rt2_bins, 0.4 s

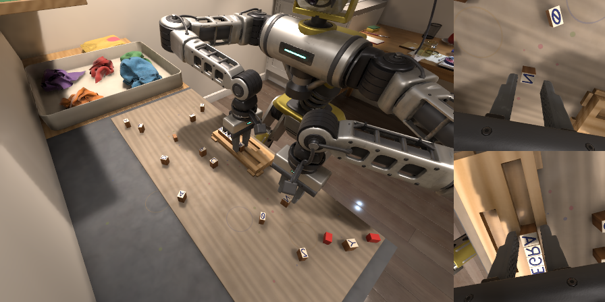R 313 19 49, 0 0 -100, 100 1 0, 29. L 340 234 66, 0 -1 -100, 10 -99 1, 31. Base. Camera 640 348 513, -43 -53 -73, -78 62 2

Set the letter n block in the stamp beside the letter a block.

0 137 115 152 128 128 142 193 128 128 128 128 128 128 183 128 128 128
